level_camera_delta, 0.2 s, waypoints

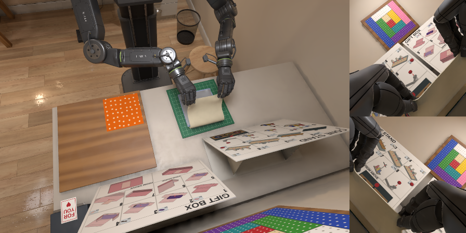R 116 664 362, 29 82 -49, 41 -57 -71, 0, tips 14 33 106, 19 41 105, 2 38 106, -10 38 102, -23 39 92. L 236 663 397, 0 82 -57, -1 57 82, 0, tips 12 -33 105, 16 -41 105, 3 -43 107, -11 -39 102, -23 -40 92. Base. Camera 1633, 6 91 40, 100 -6 0

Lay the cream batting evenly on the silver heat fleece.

R496512513499500500500t500517494i497492497m501496498r500500500l500500500 L497512512499500500501t502483494i501510497m500507497r500500500l500499500 B500500500
